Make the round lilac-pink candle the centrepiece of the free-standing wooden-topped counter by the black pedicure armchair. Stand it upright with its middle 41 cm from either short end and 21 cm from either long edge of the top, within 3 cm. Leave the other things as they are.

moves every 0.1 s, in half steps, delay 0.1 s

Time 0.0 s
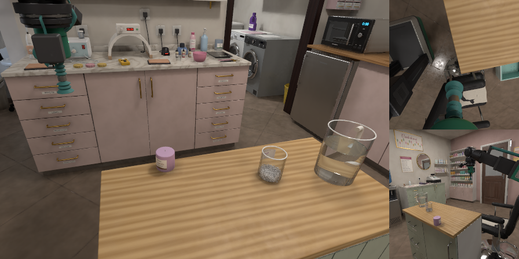C528 R453529339501600500595499530040e431491333

hold
R502502506
R507506514
R517512532
R525520548
R534530564
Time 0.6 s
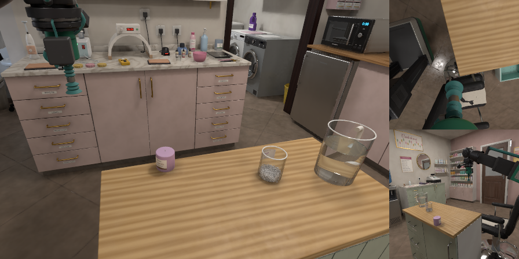C528 R455531344501600500595499530040e432492336

R542540576
R544548582
R545556583
R541562581
R540568579
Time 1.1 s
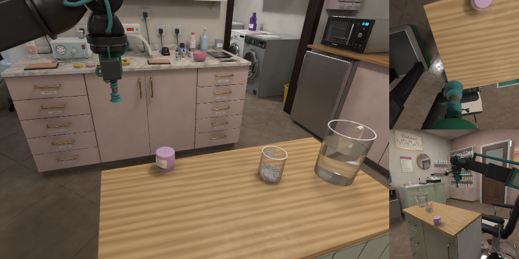C528 R466543364500600500595500530040e443501353

R539570578
R537570579
R536570574
R535576573
R533582567
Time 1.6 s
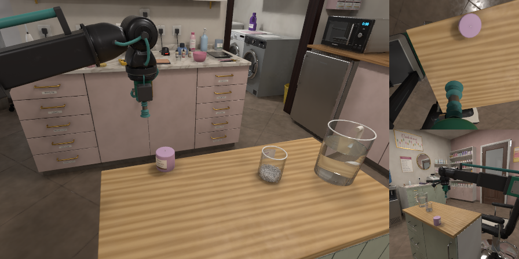C528 R476561384500600500595500530040e453516371

R527584561
R524584554
R521584549
R516576535
R512568521
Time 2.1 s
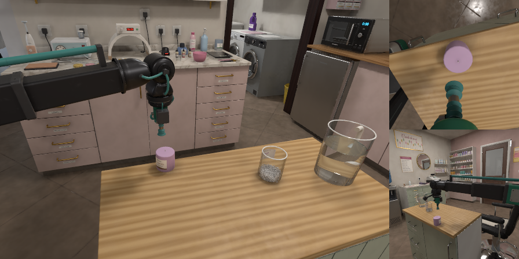C528 R483584399500600500595500530040e461535385

R506550508
R502534503
R500518500
R500508500
hold
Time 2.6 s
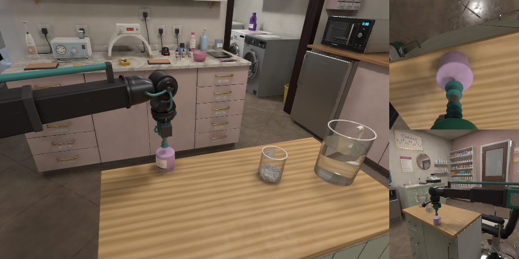C528 R484594400501600500595499530040e463546388

hold
R500500500500500500460
R500504500
R500508500
R500512500
R500512500
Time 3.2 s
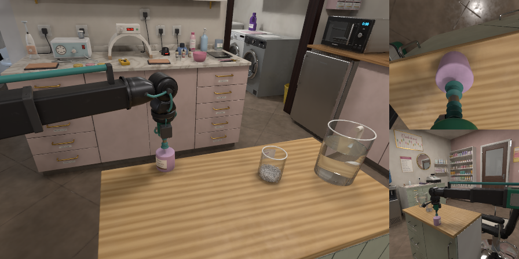C528 R484595400501600500595499530000e463547388

R500512500
R500510500
R500512500
R500512500
R501512502
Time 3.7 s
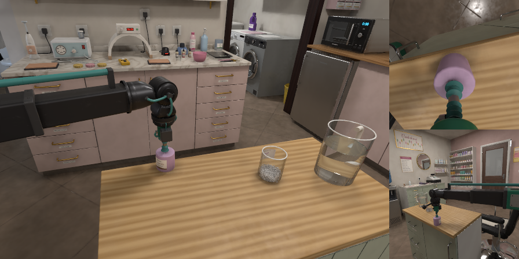C528 R484598400501600500595499530000e463550387

R500496500
hold
hold
hold
hold
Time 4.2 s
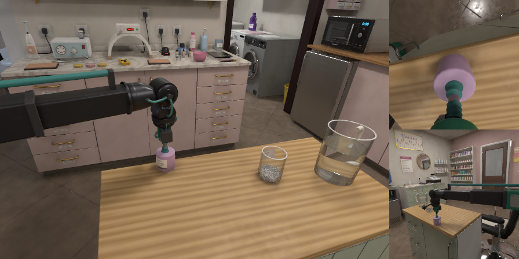C528 R484598400501600500595499530000e463550388

hold
R502488499
R508476497
R527466489
R548462482
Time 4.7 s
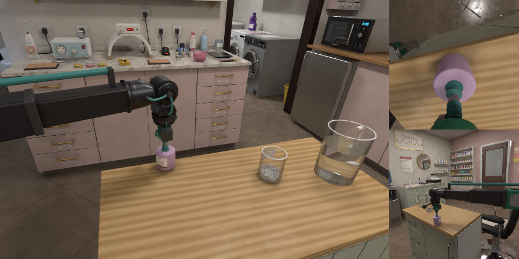C528 R485596400501600500595499530000e463548387

R575468471
R592480464
R600492458
R598500460
R600502458
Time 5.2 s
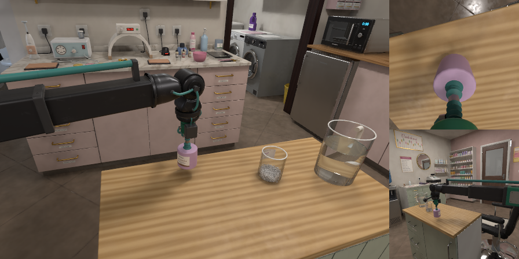C528 R504590392500600500595500530000e482542381

R603500456
R601500460
R603500459
R599504461
R590508465
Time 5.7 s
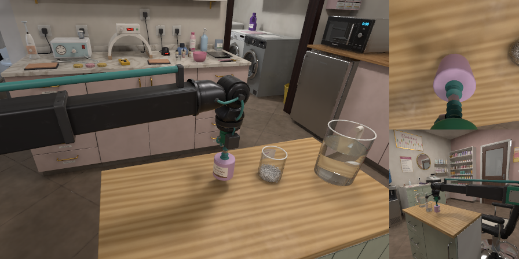C528 R534590380500600500595500530000e512543370

R573516472
R554522480
R529524490
R513518494
R502510496
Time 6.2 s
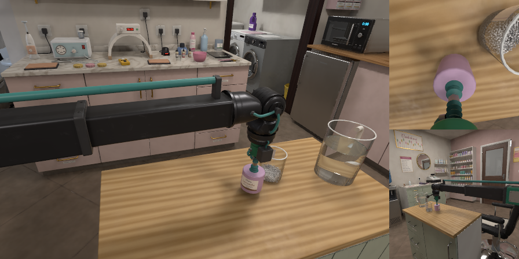C528 R548595374500600500595500530000e524547367

hold
hold
hold
R500502500
R500506500
R500510500
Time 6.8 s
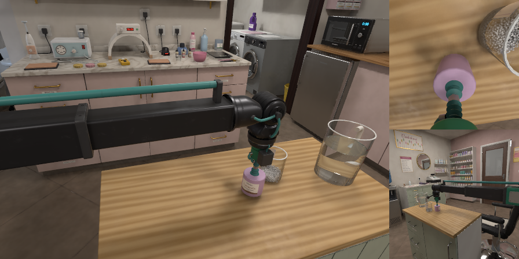C528 R548597374501600500595499530000e524549366

R500510500
R500512500
R499512498
R500498500
hold
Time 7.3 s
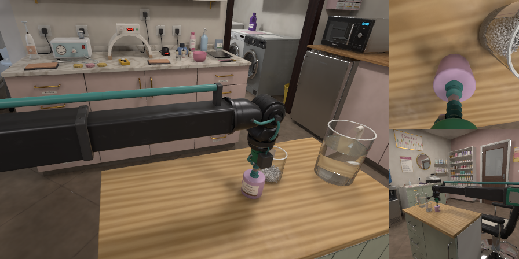C528 R548599374501600500595499530000e524550366

hold
R497498499
hold
hold
R500500500500500500530
hold
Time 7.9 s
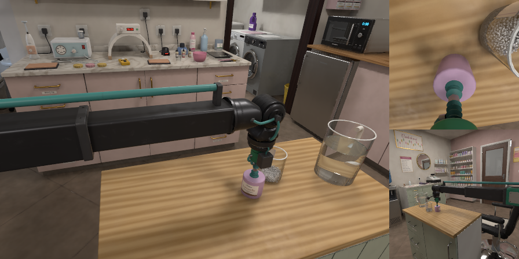C528 R548598374501600500595499530000e524550366

hold
hold
hold
hold
R500496500
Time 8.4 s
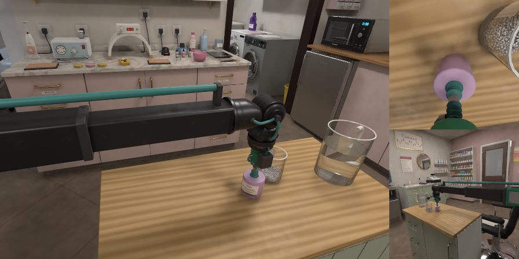C528 R548599374501600500595499530040e524550366

R497486499
R496470498
R492448498
R485428496
R473414492
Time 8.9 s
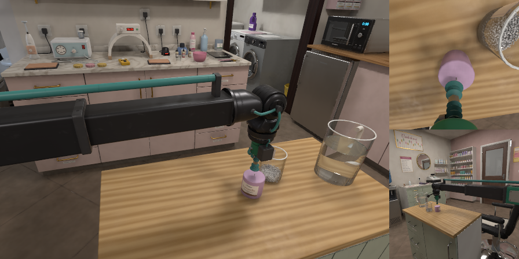C528 R547591374501600500595499530040e523545366

R464416486
R461430485
R464446486
R473466489
R483480492
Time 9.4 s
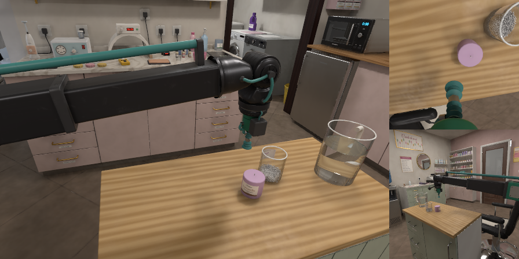C528 R538573370501600500595499530040e515528363

hold
R497498499
hold
hold
hold
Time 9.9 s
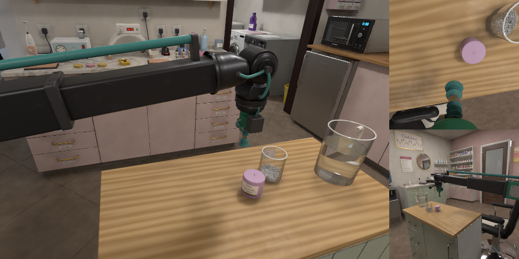C528 R537571370501600500595499530040e513526362

hold
hold
hold
hold
hold
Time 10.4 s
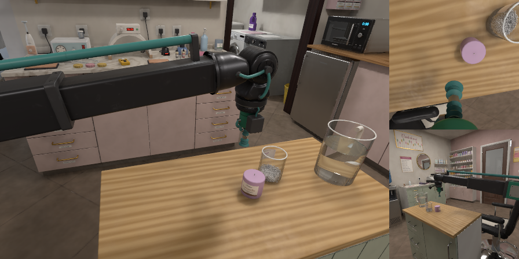C528 R537571370501600500595499530040e513526362

done
